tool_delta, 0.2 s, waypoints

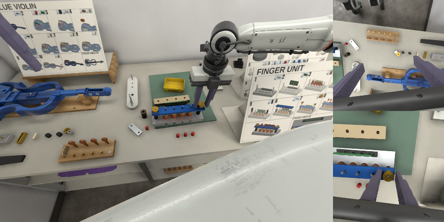R 145 406 344, 0 100 0, 100 0 5, 36. L -357 163 227, 0 100 0, -93 0 -37, 128. Base. Head -22 53. Camera 509, 0 80 60, 100 0 0

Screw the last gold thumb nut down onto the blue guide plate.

R500500500500500445500 B500500500
